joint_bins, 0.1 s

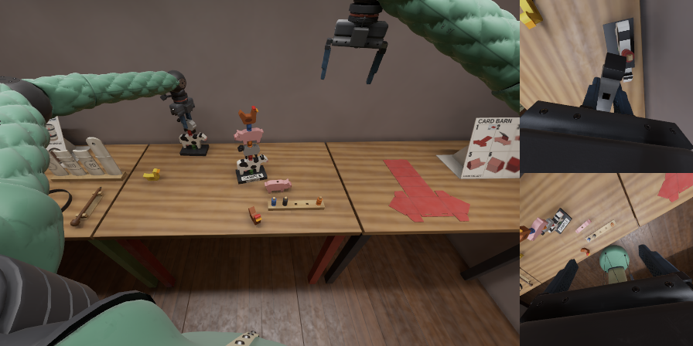R joints 91 26 -66 97 -86 114 -108, 762 -27 546, 0 0 -100, 0 -100 0, 110. L joints 94 59 -108 71 97 -77 91, 876 635 212, -1 0 -100, 99 -17 -1, 24. Torso joints 758. Base. Camera 144 29 740, 68 21 -70, 30 -96 0

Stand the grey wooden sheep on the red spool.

128 128 128 128 128 128 128 255 128 126 127 121 130 129 147 0 128 128 128 128
